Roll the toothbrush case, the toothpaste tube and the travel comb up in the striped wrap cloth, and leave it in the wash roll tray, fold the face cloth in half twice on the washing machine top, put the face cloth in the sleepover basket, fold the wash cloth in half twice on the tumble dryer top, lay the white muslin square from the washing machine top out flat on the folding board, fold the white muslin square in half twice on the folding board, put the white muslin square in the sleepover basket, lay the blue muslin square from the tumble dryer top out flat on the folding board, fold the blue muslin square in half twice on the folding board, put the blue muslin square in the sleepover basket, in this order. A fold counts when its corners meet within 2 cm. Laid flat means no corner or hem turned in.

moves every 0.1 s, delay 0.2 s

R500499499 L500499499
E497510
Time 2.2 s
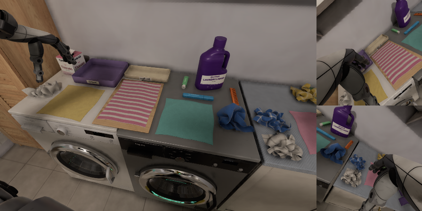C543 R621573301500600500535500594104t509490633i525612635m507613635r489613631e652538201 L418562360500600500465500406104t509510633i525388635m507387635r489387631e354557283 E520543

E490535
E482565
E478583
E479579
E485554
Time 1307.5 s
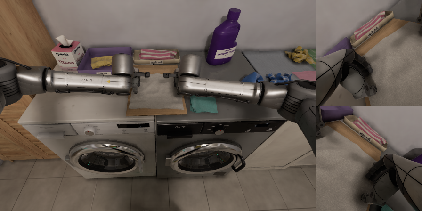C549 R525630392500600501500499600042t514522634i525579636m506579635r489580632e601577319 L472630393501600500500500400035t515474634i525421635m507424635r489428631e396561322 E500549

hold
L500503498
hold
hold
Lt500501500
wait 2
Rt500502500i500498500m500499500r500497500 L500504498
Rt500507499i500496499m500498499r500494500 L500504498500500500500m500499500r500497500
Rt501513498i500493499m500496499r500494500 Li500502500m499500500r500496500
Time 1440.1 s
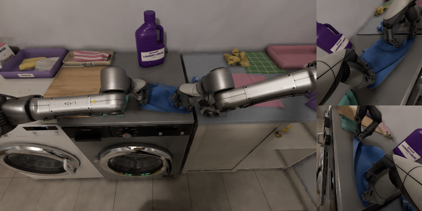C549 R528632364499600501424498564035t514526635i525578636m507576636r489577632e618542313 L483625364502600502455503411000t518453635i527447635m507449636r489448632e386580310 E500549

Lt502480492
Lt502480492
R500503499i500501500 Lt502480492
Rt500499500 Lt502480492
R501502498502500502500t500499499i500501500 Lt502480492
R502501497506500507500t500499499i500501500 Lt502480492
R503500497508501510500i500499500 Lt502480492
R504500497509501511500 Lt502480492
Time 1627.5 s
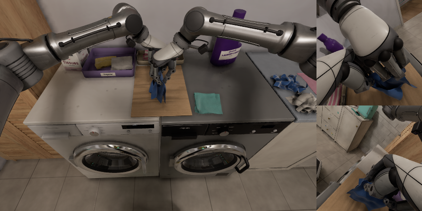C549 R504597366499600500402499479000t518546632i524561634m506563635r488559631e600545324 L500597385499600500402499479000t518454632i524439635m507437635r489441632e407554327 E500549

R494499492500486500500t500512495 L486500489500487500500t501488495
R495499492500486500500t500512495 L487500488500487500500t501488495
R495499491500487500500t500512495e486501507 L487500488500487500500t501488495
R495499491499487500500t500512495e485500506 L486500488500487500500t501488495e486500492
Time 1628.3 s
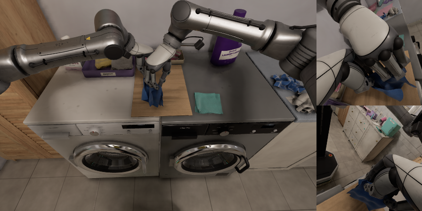C549 R500597360499600500418499443000t518546632i524561634m506563635r488559631e591547328 L489597376500600500418500443000t518454632i524439635m507437635r489441632e391555319 E500549

R499499492498487501500t501512495i499491497 L493500485498487502500t501488495m500505498
R499500491498487502500t501512495 L492500484498487502500t501488495
R499499491498487502500t501512495 L493499484498487502500t501488495
R499499491498487501500t501512495r500499500 L494499485497487502500t501488495
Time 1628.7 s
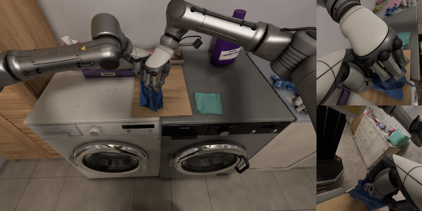C549 R499597356498600497430496428000t518546632i524561634m506563635r488559631e586549329 L485597370498600497431497428000t518454632i524439635m507437635r489441632e387555317 E500549

R499499491498487501500t501513495 L493499485497487503500t501488495
R499500491498487501500t501513495 L493499485498487503500t501488495
R500500491497487501500t501513495e486502503 L494499485498487502500t501488495
R501500491497487501500t501513495e486502503 L496500484497487502500t501488495
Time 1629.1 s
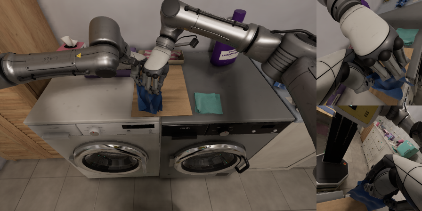C549 R499597353496600493446492416000t518546632i525561635m506562635r488559632e582551331 L482597363496600493446492416000t518454632i524439635m507438635r489441632e386555316 E500549

R501500491497487501500t501513495m500494498e486501503 L498501483496487502500t501488495
R501501492497487501500t501513495 L498501483496487501500t501487495
R502501493497487500500t501513495r500498500 L499501483497488501500t501487495
R501501492497487500500t501513495 L499501484497488501500t501487495i499510496r500501499
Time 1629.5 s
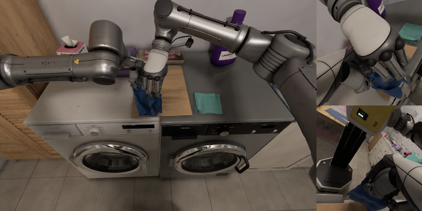C549 R498597350496599488463487408000t518545632i525561635m506562635r488559632e577551332 L480597357496599488464488408000t518454632i524439635m507438635r489441632e387555317 E500549

R501501491497487500500t501513495 L499501483496487502500t501487495e507497505
R501501491496487501500t501513495e485499502 L500501483496487502500t501487495e506495505
R501501492496487501500t501513495e485493502 L500501483497487501500t501487495r500501500e505497504
R501501492497487500500t501513495i498491497e485493502 L499501483497487501500t501487495e507501504
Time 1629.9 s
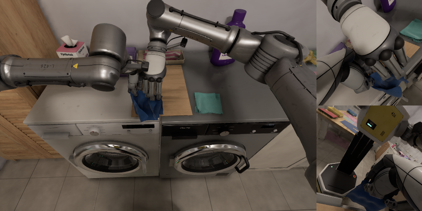C549 R499598346498599483481483403000t518545632i525561635m506562635r488558632e572552333 L479598350498599483482483403000t518454632i525439635m507438635r489442631e388554318 E500549

R501501493498491500500t501514495e489499501 L499500488497491501500t501487495
R501500497499496500500t501514495e495500500 Lt501487495
Rt501514495 Lt501487495m499506498
Rt501514494i499490496m500494498r500498499 Lt501487495
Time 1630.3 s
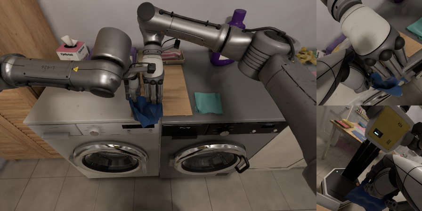C549 R499598343500598478499478402000t518545633i524561635m506562635r488558632e567550333 L479599344500598479499479402000t518454632i525439635m507437635r489442631e390554319 E500549

Rt501514494 L500499499t501487495
Rt501514494 Lt501487495
Rt501514494 Lt501487495
Rt501514494 Lt501487495
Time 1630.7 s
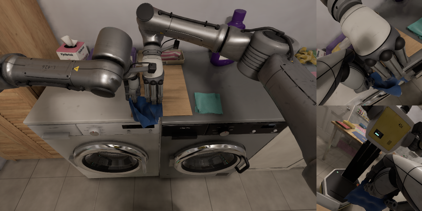C549 R499599343500597478499478403000t518545633i524561635m506561635r488558632e567550333 L479599344500598478500478402000t518454632i525439635m506438635r489442631e390554319 E500549

Rt501514494 Lt501487495
Rt501515494 Lt501487495
Rt501515494 Lt501487495
Rt501515494 Lt501487495
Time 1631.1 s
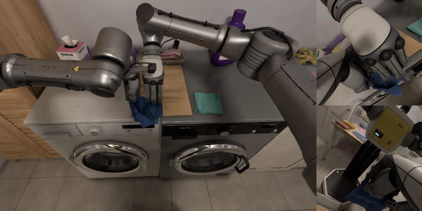C549 R499599343500597478499478403000t518545633i524561635m506561635r488558632e567550333 L479599344500598478500478402000t518454632i525439635m506438635r489442631e390554319 E500549

Rt501515494 Lt501487495
Rt501515494 Lt501487495
R502504496500500500500t501515494 L501505497499501500500t501487495
R501513492498500500500t501515494 L501514493498501500500t501487495
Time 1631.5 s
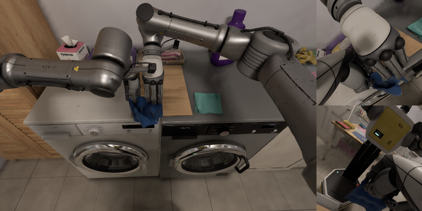C549 R499599343500597478499478403000t518545633i524561635m506561635r488558632e567550333 L479599344500598478500478402000t518454632i525439635m506438635r489442631e390554319 E500549

R501519490497500500500t501515494 L502520491497500500500t501487495
R501521490496500500500t501514494 L502521490496500500500t501487495
R501520490496500500500t501514494 L502521490496500500500t501487495
R501521490496500500500t501514494 L501521490496501500500t501487495
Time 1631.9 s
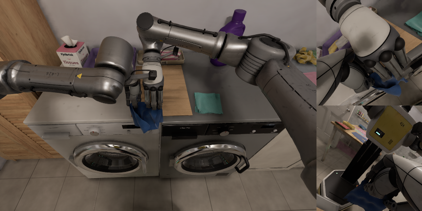C549 R499604341500597474500474403000t518545633i524561635m506561635r488557632e567554333 L479605341500597475500475403000t518454632i525439635m506438635r489442631e390557319 E500549

R501520492497500500500t501514494 L501520492496501500500t501487495
R500520495497500500500t501514494e495512498 L502519494496500500500t501487495
R500517502t501515494 L502517502t501487495
R501514510498500500500t501514494e486504500 L500515511498500500500t501487495
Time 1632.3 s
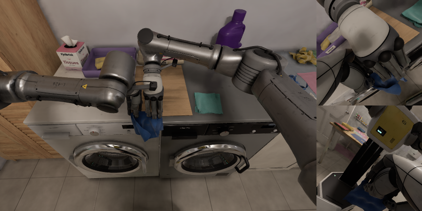C549 R499613337500595469500469405000t518545632i524560635m506561635r488557632e567561332 L479614338500595469499469405000t518454632i525439635m506438635r489442631e390563318 E500549

R501513516t501514494e481499501 L500513517t501487495
R501513519499500500500t501514494e478499500 L500512519499500500500t501487495
R501509514t501514494e482500500 L500508514t501487495
R500503505t501515494 Lt501487495
